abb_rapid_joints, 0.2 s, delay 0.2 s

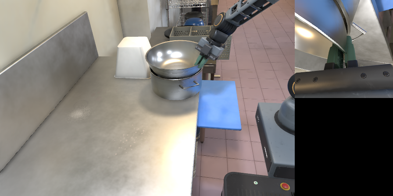R joints 41 7 124 44 41 40, 418 -199 162, 50 18 -85, -82 43 -39, 7. Torso joints 495. Camera 394 685 645, 24 -77 -59, -97 -22 -11
MoveAbsJ [41.3,7.0,124.1,44.3,41.3,39.5], vmax, fine, tool0;
g_MoveTo 7.3;
Set_torso [495.2];

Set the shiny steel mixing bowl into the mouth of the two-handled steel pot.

MoveAbsJ [41.6,7.1,124.8,46.0,40.8,38.1], vmax, fine, tool0;
g_MoveTo 0.0;
